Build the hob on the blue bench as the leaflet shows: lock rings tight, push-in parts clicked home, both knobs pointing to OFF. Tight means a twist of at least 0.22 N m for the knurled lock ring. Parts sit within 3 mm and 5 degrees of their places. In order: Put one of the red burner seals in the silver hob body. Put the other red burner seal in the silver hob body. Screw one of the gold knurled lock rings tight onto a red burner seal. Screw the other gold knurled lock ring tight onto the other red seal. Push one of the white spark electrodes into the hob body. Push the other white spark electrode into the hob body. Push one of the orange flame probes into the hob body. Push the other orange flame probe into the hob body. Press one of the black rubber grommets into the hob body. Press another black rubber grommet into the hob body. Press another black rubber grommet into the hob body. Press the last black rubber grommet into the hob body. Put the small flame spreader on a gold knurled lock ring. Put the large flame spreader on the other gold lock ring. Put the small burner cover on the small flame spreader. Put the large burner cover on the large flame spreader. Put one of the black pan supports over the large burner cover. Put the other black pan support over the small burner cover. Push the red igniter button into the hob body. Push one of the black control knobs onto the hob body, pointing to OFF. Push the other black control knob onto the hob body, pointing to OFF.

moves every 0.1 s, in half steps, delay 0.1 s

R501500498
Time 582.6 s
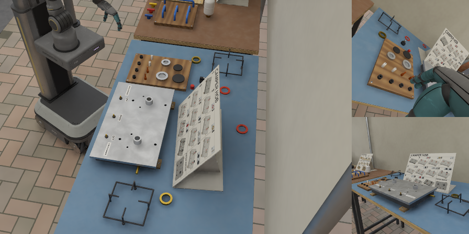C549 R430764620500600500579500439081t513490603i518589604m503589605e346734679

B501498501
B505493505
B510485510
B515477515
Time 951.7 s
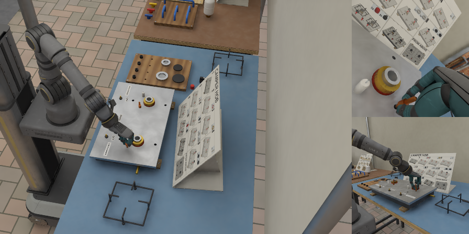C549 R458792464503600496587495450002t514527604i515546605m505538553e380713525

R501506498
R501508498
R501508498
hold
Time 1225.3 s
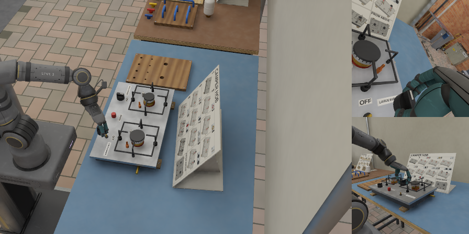C549 R435779474500600500549500413025t513521604i520557605m505559605e345715474

R507540532
R505534512
R502522501
hold
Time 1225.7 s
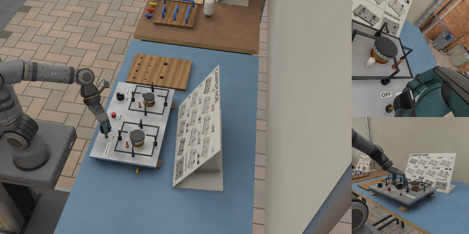C549 R436784477500600500549500413025t513521604i520557605m505559605e350714474

hold
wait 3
R501498496
R504500495
hold
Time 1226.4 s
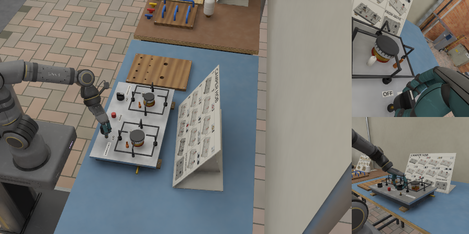C549 R435785477500600500549500413025t513521604i520557605m505559605e350714474

R503500497
hold
hold
R501504498
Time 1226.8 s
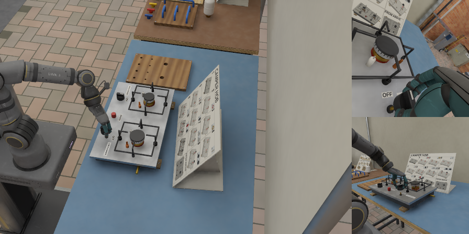C549 R436785477500600500549500413025t513521604i520557605m505559605e350714474

R501510498
R502514501501498498500
R502514501
R502512501
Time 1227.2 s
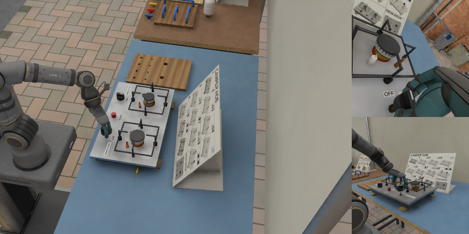C549 R436787477501600501550500414025t513521604i520557605m505559605e350714474

R501512498
hold
R501506498
R501502498
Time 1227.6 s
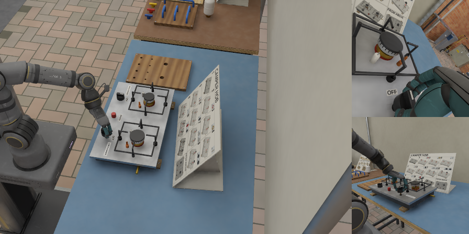C549 R436789477501600501550500414025t513521604i520557605m505559605e351714474

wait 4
R503500497
R503502497
hold
R500504497
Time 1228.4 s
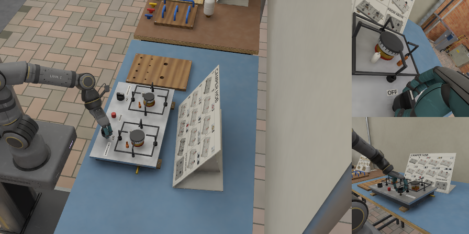C549 R436789477501600501550500414025t513521604i520557605m505559605e351714474

R500504497
R500506497
R501506498
R501506498
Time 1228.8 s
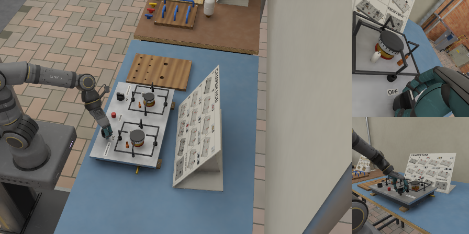C549 R436790477501600501550500414025t513521604i520557605m505559605e351714474

R501508498
R501506498
R501506498t502518495i498490497
R501506498
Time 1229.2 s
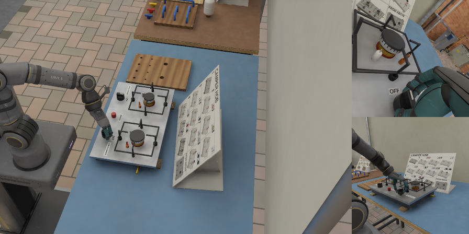C549 R436791477501600501550500413025t513521604i520557605m505559605e352714474

R503506497
R503504497
R501502498
R501502498
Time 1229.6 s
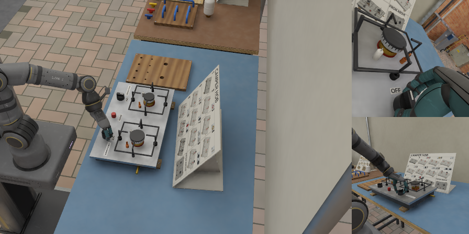C549 R436792477501600501550500414025t514520604i520556605m505558605e353714474

R501504498
R501504498
R501504498
hold
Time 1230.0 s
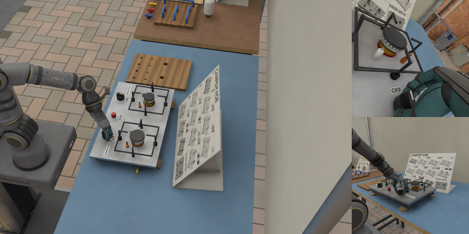C549 R436793477501600501550500414024t514520604i520556605m505558605e353714473

hold
hold
R501504498
hold
hold
R501506498
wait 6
R500502497
R500500497
R500498497
R501496498
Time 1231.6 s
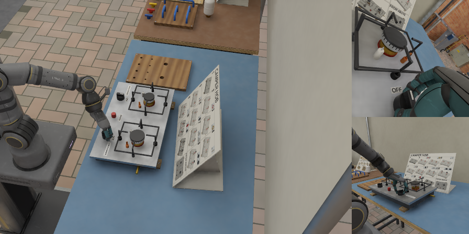C549 R436793477501600501550500414024t514520604i520556605m505558605e353714473

hold
R500496497t500518495
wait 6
R501498498t500514496i499493498m500494498
Rt500505499i500498499m500498499
Rt500499500i500501500m500501500
Rt500499500i500501500m500501500
Rt500498500i500502500m500502500
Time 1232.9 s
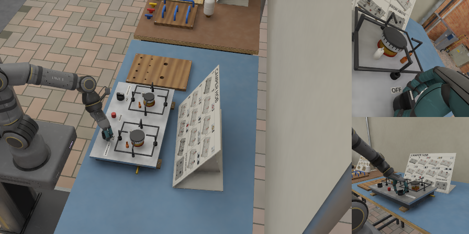C549 R436792477501600501550500414030t513517605i520559605m505561605e353714473

Rt500498500i500502500m500502500
Rt500495500i500507500m500506500
Rt500491500i500510500m500509500
Rt500493500m500507500
hold
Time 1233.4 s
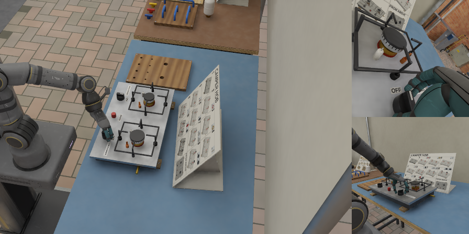C549 R436792477501600501550500414045t513510605i520568605m505568605e353714473

hold
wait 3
R500492497
R500480497
R501460498
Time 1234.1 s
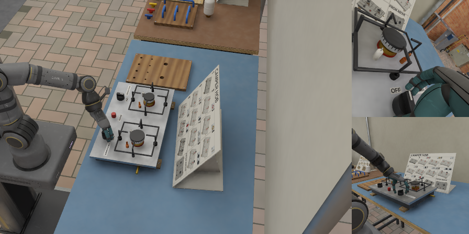C549 R436791477501600501550500414047t513509605i520569605m505569605e352714474

R500446500
R498436499
R497434497500498500500t499498500i500502500m500502500
R497438497498490499500
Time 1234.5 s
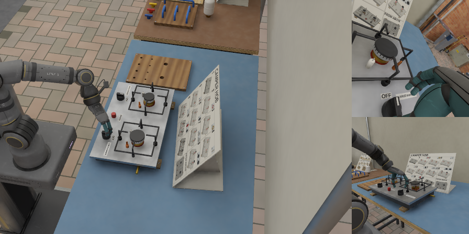C549 R436779477502600501551500414049t513508605i520570605m505570605e347714474

R494446498498482499500
R487456500497474497500t500497500i500503500m500503500
R483464499497470495500
R480470499495468493500t500495500i500505500m500505500
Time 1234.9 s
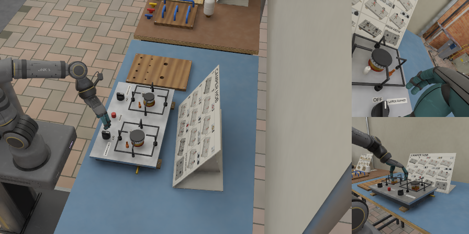C549 R434771477503600500562498422054t513506605i520573605m505573605e339717474

R481474498497468495500
R488482498497478497500e471510476
Re494502467
Re510496462
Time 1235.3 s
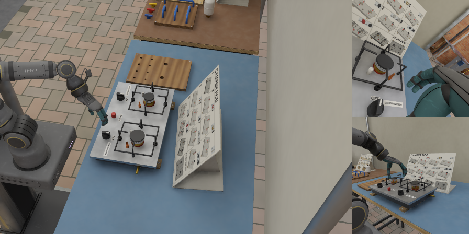C549 R431768477506600498573494432061t512502605i520576605m505576605e333719470

Rt500499500e513494462
R497494497498492499500t500497500i500503500m500503500
R491484498497480497500
R488480498498478496500m500502500e476512470
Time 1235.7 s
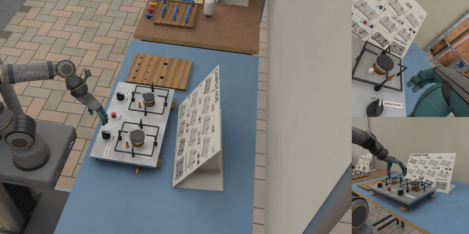C549 R430767477507600497577493436066t512500605i520578605m505578605e332719464

Re491508467
Re505502468
R498496499500494500500t500498500i500502500m500503500
R491486498497482497500e489510466
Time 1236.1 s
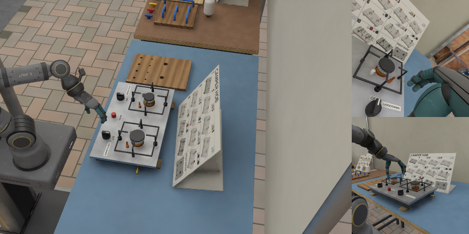C549 R429765477508600498581492441068t512499605i520579605m505579605e331720459

R488482495497478497500m500502500e486516457
Re496512458
R498494496500494500500e508506465
R500496500500496500500t500497500i500503500m500503500e508504471
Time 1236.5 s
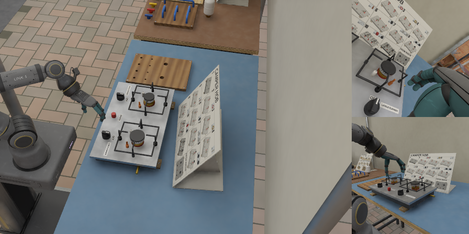C549 R428763476510599497586490450071t512497605i520581605m505581605e330722451

R494488501497486497500e492510475
R488480498495474496500t500497500i500503500m500503500e480520471
R484472497497466495500t501497500i499503500m500503500e477528458
R481472498497466495500t501497499i499503499m500504500e481532451
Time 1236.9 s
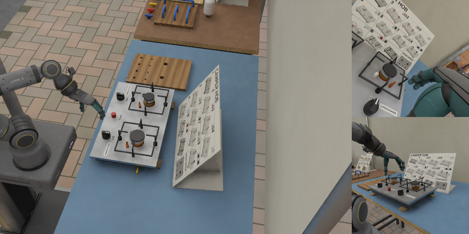C549 R426759476513599497592487462079t512494604i520585605m505585605e328725446

R484472497497468495500t500497499i500503499m500504500
R486476499495472496500t500497499i500502499m500503500
R488482498497478497500m500502500
R493490499498486499500
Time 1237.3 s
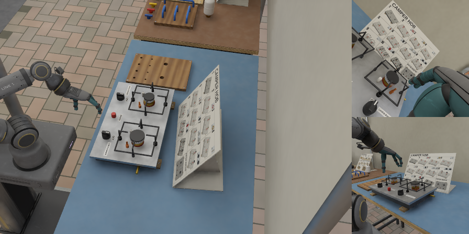C549 R423755476516599497597484480081t513490603i520585606m505589605e325730439

Rt500499500
R501498498500498500500
hold
hold
hold
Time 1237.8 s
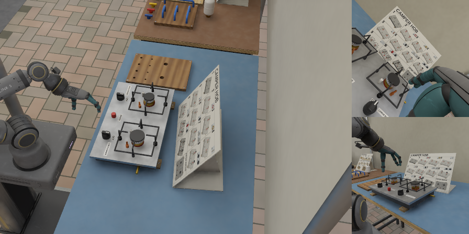C549 R422754476516599497597483483081t513489603i520585606m505589605e325731437

R508504499t500501500i500502499
R515508497500500503500t500505501i500499500m500498500
R528516497501500506500t500502501i501500500
R538522498501500508500t500506501i500496499m500493500
R547526497502500510500t500507501i500493499m500488500
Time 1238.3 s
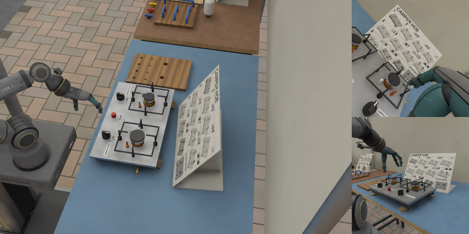C549 R425756476514599498597486483080t513493604i520582606m505588605e328728439

R551526495502500510500t500511500i500493499m500488500
R552528493502500510500t500511500i500492499m500488500
R555530493502500510500t500510500i500489500m500488500e547470518
R555532493502498510500t500511500i500489500m500488500
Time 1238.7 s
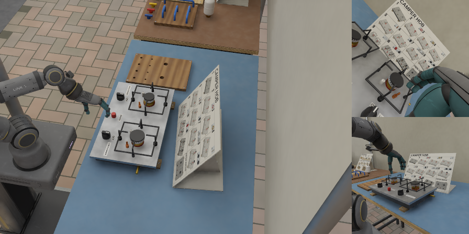C549 R434761475508600499598492482055t513505605i520572605m505573605e336722443

R553532495501500508500t500511500i500488500m500488500
R549532494501500508500t500510500i500488500m500488500
R546534494501500508500t500510500i500487500m500488500
R541538495t500510500i500489500m500489500
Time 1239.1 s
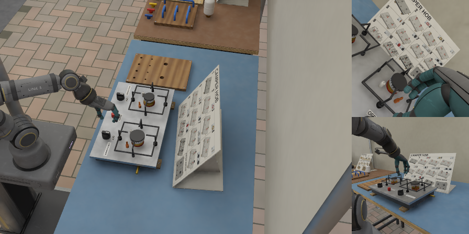C549 R443767475501600500598499483028t513517605i520558606m505558606e345718448

R535542495t500504500i500494500m500494500
R527546496t500505500i500493500m500494500
R522544495t500505500i500494500m500494500
R514536496t500506500i500493500m500494500
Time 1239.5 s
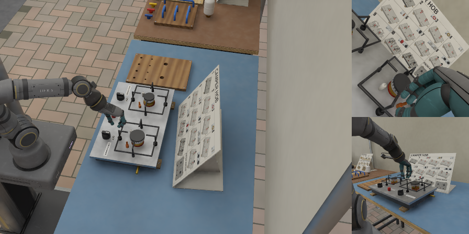C549 R449775474499600500599501483012t513524605i520548606m505548606e350715452

R507524498t500506499i500495499m500494499
R501512498t500506499
Rt500506500
R501500498
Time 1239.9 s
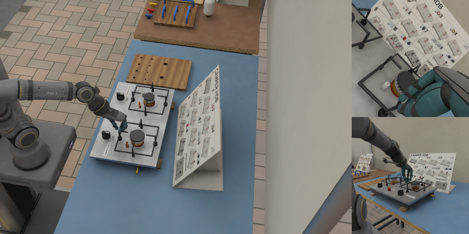C549 R450780474500600500599500483000t513531604i520542605m505542605e351715453

R501500498t500504500
Rt500504499i499498500m500498500
Rt500509496i499496498m499496498
Rt501514494i498493497m499493496
Rt502516493i498492497m499493496
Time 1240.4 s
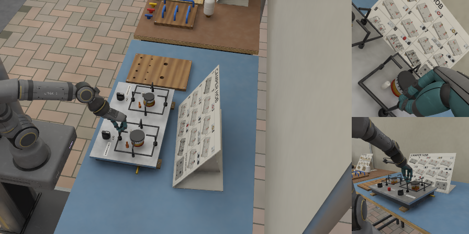C549 R450780474500600500599500483000t513536604i520541605m505541605e351715453

hold
R501500498
R501506498
R504514498
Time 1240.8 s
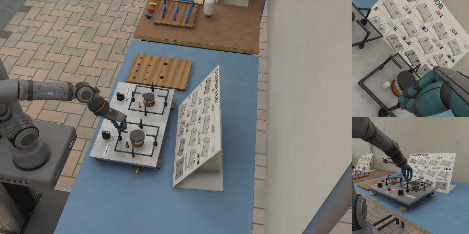C549 R450780474500600500599500483000t513537603i520541605m505540604e351715454

R504520498
R504520498
R501520498
R504516498
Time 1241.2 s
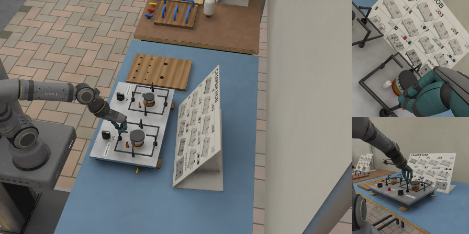C549 R450781474500600501599500483000t513538603i521541605m504540604e352715454

R504512498
hold
R504510498
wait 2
R501508498
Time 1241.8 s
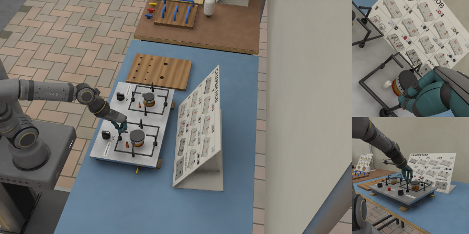C549 R451781474500600500599500483000t513538603i521541605m504540604e352715454

hold
hold
R501510498
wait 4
R501502498t503519490i496489495m499491494
R501492498t504525486i495486493m499488492
R498474499t504525485
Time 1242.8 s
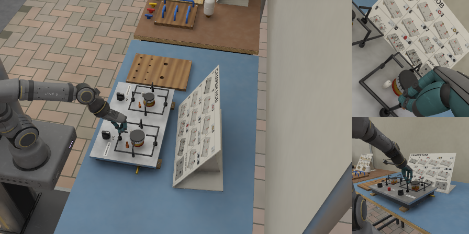C549 R451781474500600500599500483000t513539603i519541605m505539604e351715454

R493454499t504524486i496488494
R480446499500500497500t503516491i498492495m499494495
R467448502499500494500t501504498i500502500m500500499
R456454503499500492500t500488502i499512501m501511501
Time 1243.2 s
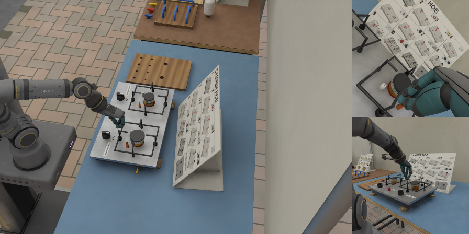C549 R447772474501600500599499483000t513541602i521540604m504540603e347717451

R451458503498500490500t500491503i499507501m501507502
R448460504498500490500t499487503i500508501m501510502
R446462502498500490500t499494501i500503500m500504501e450530467
R445462504498500490500t500491500i500507500m500508500e451534468
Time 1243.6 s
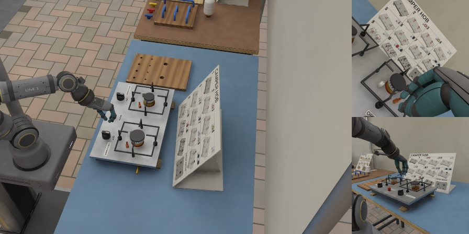C549 R437764475509600499598491483009t512529605i520550605m506551606e336721445

R443462503499500492500t500498500i499501500m500501500e454536470
R445462504499500492500t500494500i500506500m500505500e458534476
R449464505498500493500t500498500i500502500m500502500e462532480
R462474502t500493500i500508500m500507500e473524486
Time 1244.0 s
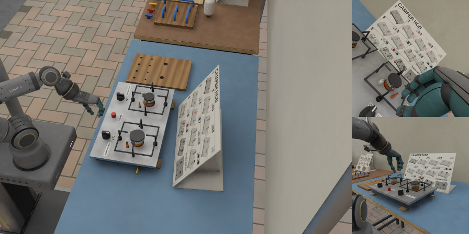C549 R428758475515599498597485483018t512524604i520555605m506555605e328728440

R476484501500500497500t500489500i500511500m500511500e484516492
R489492501t500484500i500516500m500516500e491508495
Rt500482500i500517500m500518500e497502497
Rt500481500i500517500m500518500
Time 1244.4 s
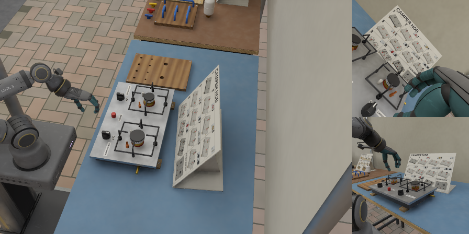C549 R424755476516599497597484483049t512509605i520571606m506571606e326730439

Rt500482499i500517499m500518500
R503500497t500486498i500512498m500513499
Ri500507498
Ri500503499
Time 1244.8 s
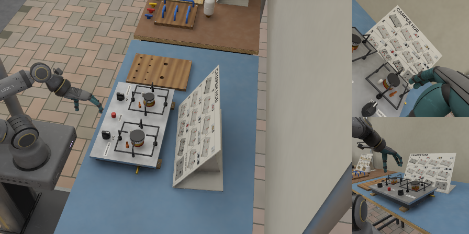C549 R424755476516599497597484483081t512491603i520587604m506589605e326730439

hold
hold
hold
hold
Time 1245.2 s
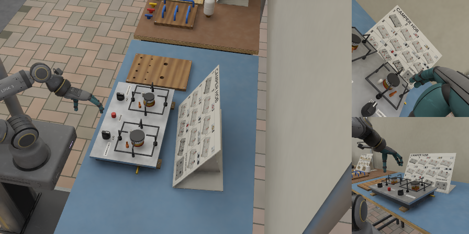C549 R424755476516599497597484483081t512489603i520589604m506589605e326730439

hold
hold
hold
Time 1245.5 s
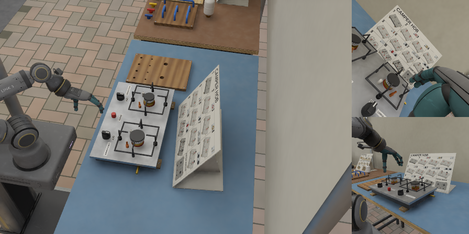C549 R424755476516599497597484483081t512489603i520589604m506589605e326730439

hold
hold
hold
hold
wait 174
done
